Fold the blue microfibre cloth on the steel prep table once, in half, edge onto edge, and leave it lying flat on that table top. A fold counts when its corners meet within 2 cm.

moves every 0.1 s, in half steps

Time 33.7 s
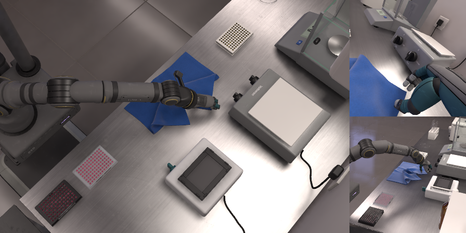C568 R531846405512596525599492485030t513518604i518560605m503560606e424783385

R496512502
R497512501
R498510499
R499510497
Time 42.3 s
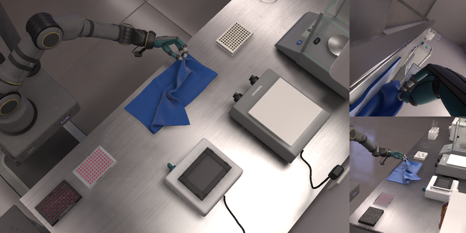C568 R512836445569523431571501571000t514532605i518544606m504543605e407775431

R501504503496496495500
hold
hold
hold
hold
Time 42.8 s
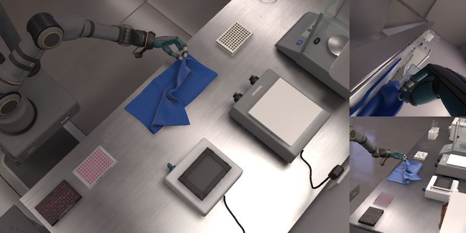C568 R512837446570521432570501572000t514532605i518544606m504543605e407776432

R500502500
R501504503498500499500
R501508505498498496500
R502510508496498495500
R501510510496496495500
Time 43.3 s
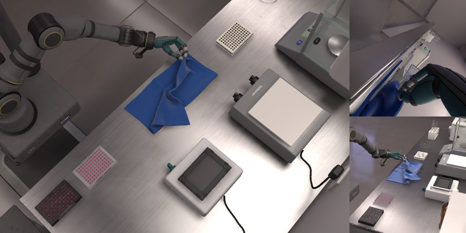C568 R513838446570519432570501572000t514532605i518544606m504543605e407778433

R501510510496496495500
R501512510496496495500
R501512510496498495500
R501512510494498494500
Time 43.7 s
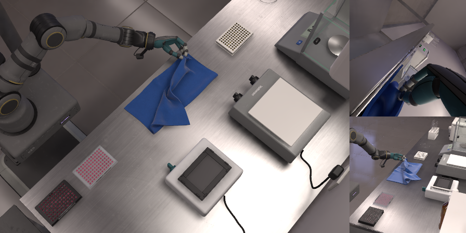C568 R513839448572516432568501573000t514532605i518544606m504543605e408780434

R501510510494496494500
R501510510
R499510509496496495500
R500510507496498495500
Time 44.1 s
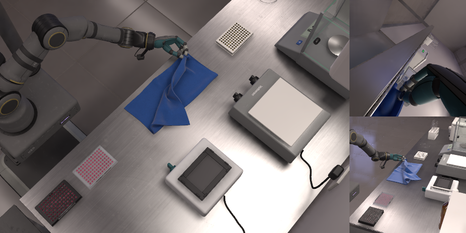C568 R513841450573512433567501574000t514532605i518544606m504543605e408783436

R500510507496498495500
hold
hold
hold
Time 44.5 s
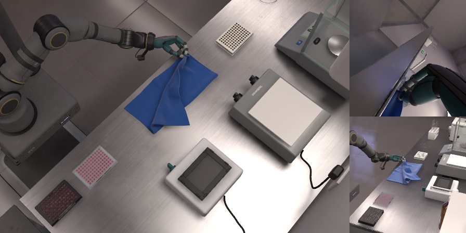C568 R513842452574509434567501575000t514532605i518544606m504543605e409785437

hold
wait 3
R498500499497498498500
R497500501494498494500
R497502501490498489500
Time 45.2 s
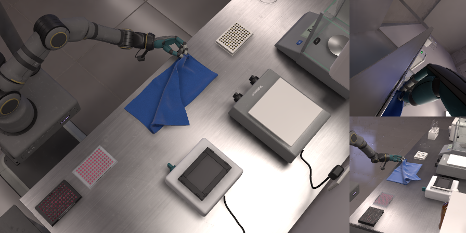C568 R513842452575506434566501575000t514532605i518544606m504543605e409785437

R496502502489498487500
R497502501490500489500
hold
R498500499498500496500
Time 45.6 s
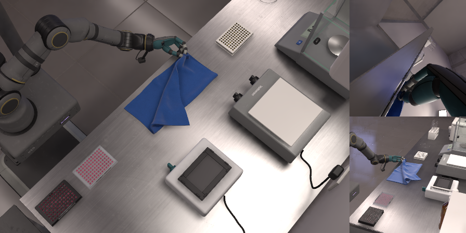C568 R513843453575499434566501575000t514532605i518544606m504543605e409788438

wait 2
R499498497
hold
Rt501520491i499487494m500496497
Rt500508496i500498498m500504499
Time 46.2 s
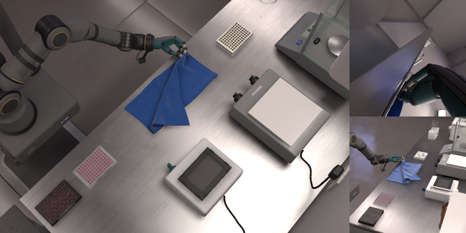C568 R513842453575499434566501575000t514532605i518544606m504543605e409788439

Rt499491499i499513500m500515500
Rt498484500i499518500m500518501
Rt498482500i498518499m500517501
Rt499488500i499510499m500508500
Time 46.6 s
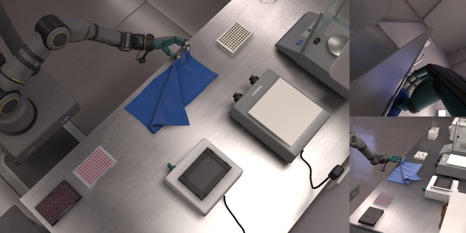C568 R513842453575499434566501575031t513518605i518561605m503562605e409788439

Rt499495500m500503500
Rt500499500i500500501
Ri500499500
hold
R497500501502500501500
R493500505502502504500
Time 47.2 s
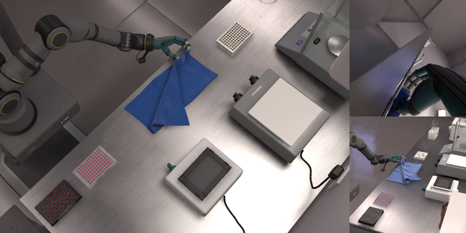C568 R513843453575499434566501575034t513516604i517562605m503563605e409788439

R487498511506502506500
R479496516507504509500
R477496519510504511500
R475494523512506512500
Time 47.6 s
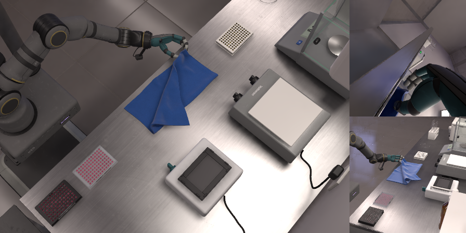C568 R510843455574504433567501574034t513516604i517562605m503563605e408786439

R473488522512506512500
R473482519512506512500
R473478514514506513500
R477472512514506513500
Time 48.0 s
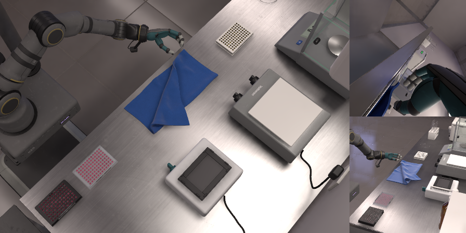C568 R506841458572513431569501572034t513516604i517562605m503563605e406782438

R479466508514506513500
R480464507512506512500
R484466504510504511500
R486468504508504510500
